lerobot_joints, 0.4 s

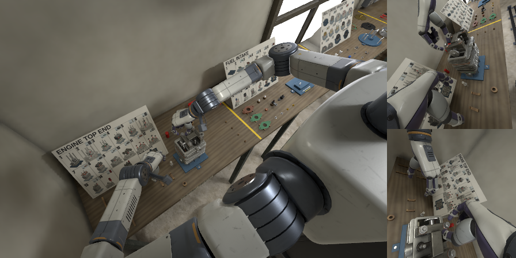R joints 69 11 -99 91 44 -48 42, 485 129 224, 0 0 -100, 60 80 0, 13, tips 21 28 124, 22 68 125, 7 44 74, -10 40 66, -21 39 60. L joints 19 72 -55 109 72 -29 -19, 418 297 169, 0 0 -100, -67 74 0, 81, tips 15 2 124, 24 -95 125, 6 -95 125, -10 -40 66, -22 -39 59. Torso joints 938. Base. Camera 88 344 950, 44 -31 -84, -58 -82 0
{"right_j1.pos": 68.9, "right_j2.pos": 11.1, "right_j3.pos": -99.2, "right_j4.pos": 91.2, "right_j5.pos": 44.2, "right_j6.pos": -47.7, "right_j7.pos": 42.3, "right_grip.pos": 13, "right_thumb_x.pos": 20.9, "right_thumb_y.pos": 28.0, "right_thumb_z.pos": 124.5, "right_index_x.pos": 21.5, "right_index_y.pos": 67.5, "right_index_z.pos": 124.9, "right_middle_x.pos": 6.6, "right_middle_y.pos": 44.0, "right_middle_z.pos": 74.3, "right_ring_x.pos": -10.0, "right_ring_y.pos": 40.2, "right_ring_z.pos": 65.9, "right_little_x.pos": -21.3, "right_little_y.pos": 38.7, "right_little_z.pos": 59.7, "left_j1.pos": 19.5, "left_j2.pos": 72.1, "left_j3.pos": -55.4, "left_j4.pos": 109.1, "left_j5.pos": 72.4, "left_j6.pos": -29.1, "left_j7.pos": -19.4, "left_grip.pos": 85, "left_thumb_x.pos": 15.0, "left_thumb_y.pos": 1.6, "left_thumb_z.pos": 124.4, "left_index_x.pos": 23.5, "left_index_y.pos": -94.8, "left_index_z.pos": 125.4, "left_middle_x.pos": 6.1, "left_middle_y.pos": -94.9, "left_middle_z.pos": 125.3, "left_ring_x.pos": -10.2, "left_ring_y.pos": -40.2, "left_ring_z.pos": 66.0, "left_little_x.pos": -21.9, "left_little_y.pos": -39.2, "left_little_z.pos": 59.4, "t1.pos": 938.4, "forward.pos": 0.0, "left.pos": 0.0, "turn_left.pos": 0.0}

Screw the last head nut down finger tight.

{"right_j1.pos": 69.6, "right_j2.pos": 11.5, "right_j3.pos": -98.6, "right_j4.pos": 92.1, "right_j5.pos": 44.8, "right_j6.pos": -48.5, "right_j7.pos": 42.2, "right_grip.pos": 18, "right_thumb_x.pos": 24.9, "right_thumb_y.pos": 24.0, "right_thumb_z.pos": 124.5, "right_index_x.pos": 22.2, "right_index_y.pos": 68.2, "right_index_z.pos": 125.0, "right_middle_x.pos": 6.5, "right_middle_y.pos": 44.0, "right_middle_z.pos": 74.4, "right_ring_x.pos": -10.2, "right_ring_y.pos": 39.9, "right_ring_z.pos": 65.2, "right_little_x.pos": -20.8, "right_little_y.pos": 38.7, "right_little_z.pos": 59.7, "left_j1.pos": 19.5, "left_j2.pos": 72.1, "left_j3.pos": -55.4, "left_j4.pos": 109.1, "left_j5.pos": 72.5, "left_j6.pos": -29.1, "left_j7.pos": -19.5, "left_grip.pos": 85, "left_thumb_x.pos": 15.1, "left_thumb_y.pos": 1.9, "left_thumb_z.pos": 124.7, "left_index_x.pos": 23.5, "left_index_y.pos": -94.9, "left_index_z.pos": 125.4, "left_middle_x.pos": 6.1, "left_middle_y.pos": -94.7, "left_middle_z.pos": 125.3, "left_ring_x.pos": -10.4, "left_ring_y.pos": -40.3, "left_ring_z.pos": 65.4, "left_little_x.pos": -20.7, "left_little_y.pos": -38.6, "left_little_z.pos": 59.5, "t1.pos": 938.5, "forward.pos": 0.0, "left.pos": -0.1, "turn_left.pos": 0.0}
